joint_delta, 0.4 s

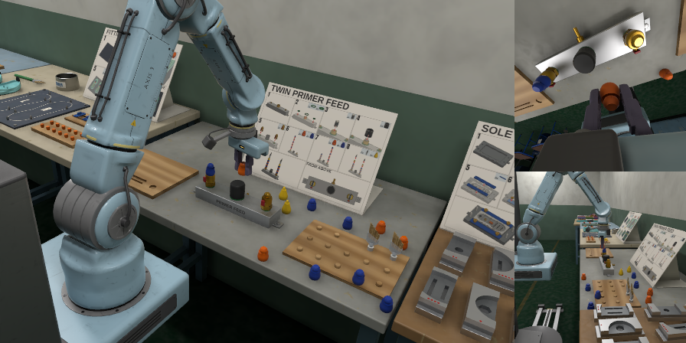R joints -3 23 -8 120 -6 43 -8, 476 -23 150, 0 0 -100, -19 -98 0, 26. Torso joints 507. Base. Camera -341 -562 662, 76 45 -47, 54 -84 7

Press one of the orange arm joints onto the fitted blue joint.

R421516533461476521526487 B500500500
